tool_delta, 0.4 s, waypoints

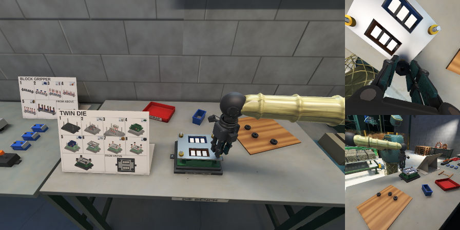R 205 514 417, 0 100 0, 93 0 36, 31. Base. Camera 660, 0 62 79, 100 0 0

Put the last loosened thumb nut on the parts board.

R501506467501500499489
